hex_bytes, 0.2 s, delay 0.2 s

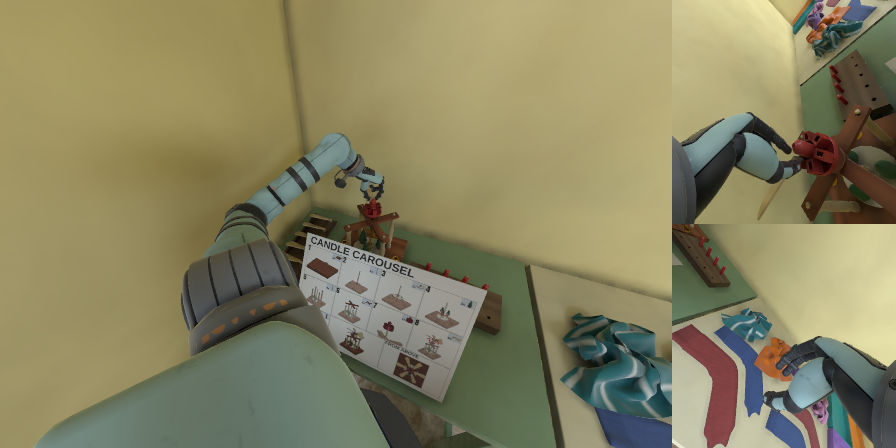R 613 344 -221, 9 100 2, 42 -5 91, 32, tips 13 17 104, 20 61 105, 6 62 105. L 100 412 573, 7 99 13, -100 8 -6, 5, tips 13 -27 104, 13 -52 105, 5 -37 61. Base. Head 61 41. Camera 678, -2 67 74, 100 4 0

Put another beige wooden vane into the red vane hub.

8008008008008008009A88008008008008008008008008007D982C7407EE8257B7EE380080080080080080080180E80E800800800800800
